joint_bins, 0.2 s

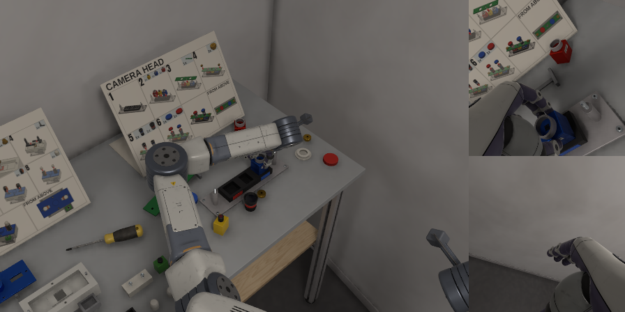R joints 117 13 -83 93 -100 96 -101, 519 42 274, 0 0 -100, 100 0 0, 96, tips 15 -12 123, 21 106 124, 4 106 125, -13 107 122, -28 104 102. L joints 43 96 -46 90 60 -99 108, 352 714 63, 1 0 -100, 42 -91 0, 30, tips 16 -24 124, 24 -69 125, 7 -69 125, -10 -43 56, -22 -42 51. Torso joints 606. Base. Camera -17 -206 1097, 21 67 -72, 95 -30 0

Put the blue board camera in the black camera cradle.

128 128 128 128 128 128 128 255 128 128 128 128 128 128 128 128 128 128 128 128 128 128 128 127 128 126 128 128 130 130 41 128 128 128 128 128 128 128 128 128 128 128 128 128 128 128 128 128 128 128
